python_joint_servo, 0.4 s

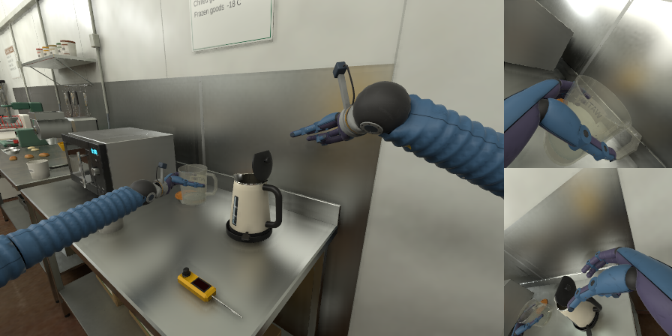R joints 98 60 -61 125 -131 82 -37, 717 -237 403, 71 60 -36, 60 -79 -14, 60, tips 15 4 143, 24 79 142, 6 79 142, -9 32 70. L joints 84 32 -76 70 64 -13 99, 1056 77 164, 33 -93 -18, -94 -34 0, 105, tips 14 20 141, 23 -100 142, 5 -100 143, -11 -103 137. Torso joints 305. Camera 127 -14 495, 95 -14 -29, -14 -99 1
right.servo_j([1.705, 1.043, -1.069, 2.179, -2.287, 1.426, -0.645])
right.gripper.move(0.060)
right.move_thumb(0.015, 0.004, 0.143)
right.move_index(0.024, 0.079, 0.142)
right.move_middle(0.006, 0.079, 0.142)
right.move_ring(-0.009, 0.032, 0.070)
left.servo_j([1.460, 0.566, -1.324, 1.226, 1.110, -0.231, 1.720])
left.gripper.move(0.105)
left.move_thumb(0.014, 0.020, 0.141)
left.move_index(0.023, -0.100, 0.142)
left.move_middle(0.005, -0.100, 0.143)
left.move_ring(-0.011, -0.103, 0.137)
torso.move(0.305)

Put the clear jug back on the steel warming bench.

right.servo_j([1.704, 1.043, -1.070, 2.179, -2.287, 1.425, -0.645])
right.move_thumb(0.015, 0.003, 0.143)
right.move_ring(-0.008, 0.032, 0.070)
left.servo_j([1.411, 0.583, -1.328, 1.193, 1.732, -0.193, 1.070])
left.gripper.move(0.090)
left.move_thumb(0.015, -0.008, 0.147)
left.move_index(0.022, -0.078, 0.142)
left.move_middle(0.005, -0.079, 0.141)
left.move_ring(-0.011, -0.099, 0.137)
